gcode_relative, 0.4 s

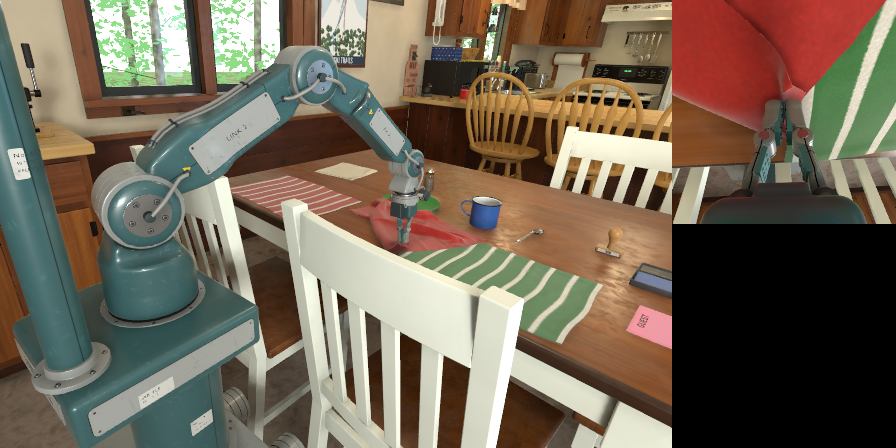R -126 -596 794, -7 1 -100, -100 3 7, 2. Base. Camera -585 248 1232, 58 -71 -39, -77 -64 3

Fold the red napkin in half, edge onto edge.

G91 G1 X-18.2 Y-27.5 Z38.9 A-3.7 B-0.9 C5.6 S0.0
